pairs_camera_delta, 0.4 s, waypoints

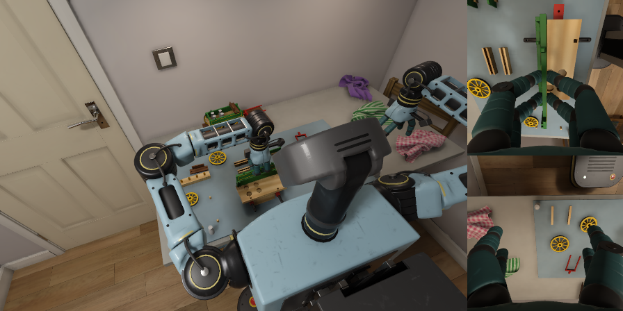R 540 -73 810, 8 67 74, -94 29 -16, 112, tips 19 -66 131, 19 66 131, -19 66 131, -19 -66 131. L 89 50 847, 7 63 77, 32 72 -62, 0, tips 19 6 130, 19 -9 131, -19 -8 131, -19 7 130. Base. Camera 1629, -8 -67 -74

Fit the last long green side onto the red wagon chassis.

R: position x=+0 y=-1 z=+1 rotation rx=+0.1 ry=+0.1 rz=-0.1 | L: position x=+22 y=+62 z=-11 rotation rx=-0.4 ry=+0.1 rz=+0.0 thumb thumb_x=+0 thumb_y=-31 thumb_z=-22 index index_x=+0 index_y=+44 index_z=-40 middle middle_x=+0 middle_y=+44 middle_z=-42 ring ring_x=+0 ring_y=-40 ring_z=-37 | base forward=+0 left=+0 turn_left=+0.0
